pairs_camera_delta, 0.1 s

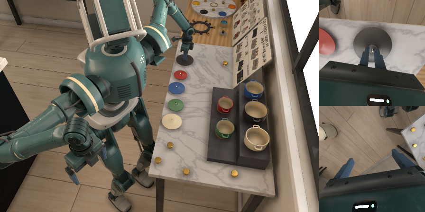R -230 207 929, -1 66 75, 63 -58 52, 110. L 172 -327 1862, -1 66 75, 34 -70 63, 16. Base. Camera 1216, 1 -66 -75

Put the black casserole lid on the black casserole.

R: position x=+0 y=+0 z=+0 | L: position x=-1 y=+1 z=+3 | base forward=+0 left=+0 turn_left=+0.0
